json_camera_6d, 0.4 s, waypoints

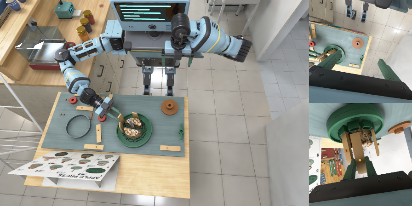R -203 79 983, 81 57 11, 50 -79 36, 27. L 105 -189 827, 4 45 89, 100 5 -7, 110. Base. Camera 1051, -4 -45 -89
{"right": {"position": [-0.203, 0.079, 0.983], "rotation": [-0.294, 0.234, 0.927, 0.502, -0.787, 0.358], "gripper": 0.027}, "left": {"position": [0.105, -0.189, 0.827], "rotation": [0.076, -0.889, 0.451, 0.996, 0.050, -0.070], "gripper": 0.110}, "base": [0.000, 0.000, 0.000]}

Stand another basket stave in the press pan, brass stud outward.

{"right": {"position": [-0.202, 0.079, 0.984], "rotation": [-0.285, 0.260, 0.923, 0.504, -0.778, 0.375], "gripper": 0.000}, "left": {"position": [0.106, -0.189, 0.827], "rotation": [0.076, -0.889, 0.451, 0.996, 0.050, -0.070], "gripper": 0.110}, "base": [0.000, 0.000, 0.000]}
